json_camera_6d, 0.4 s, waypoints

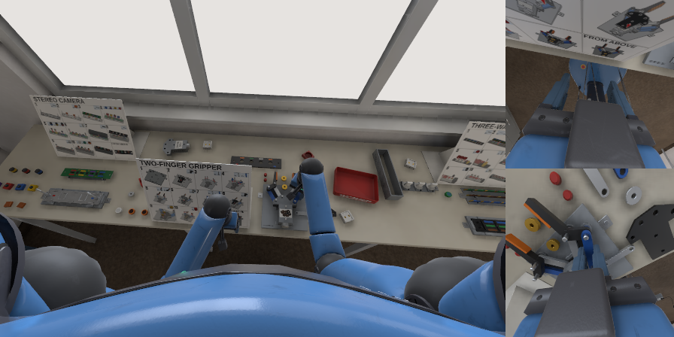R 200 115 897, 0 51 86, 83 48 -29, 15. L -101 224 781, 0 51 86, 100 6 -3, 72. Base. Camera 886, 0 -51 -86
{"right": {"position": [0.200, 0.115, 0.897], "rotation": [0.561, -0.711, 0.424, 0.828, 0.480, -0.290], "gripper": 0.015}, "left": {"position": [-0.101, 0.224, 0.781], "rotation": [0.072, -0.856, 0.511, 0.997, 0.063, -0.034], "gripper": 0.072}, "base": [0.000, 0.000, 0.000]}

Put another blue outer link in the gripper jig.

{"right": {"position": [0.201, 0.103, 0.871], "rotation": [0.590, -0.691, 0.418, 0.807, 0.508, -0.299], "gripper": 0.009}, "left": {"position": [-0.101, 0.224, 0.781], "rotation": [0.072, -0.856, 0.511, 0.997, 0.063, -0.034], "gripper": 0.072}, "base": [0.000, 0.000, 0.000]}
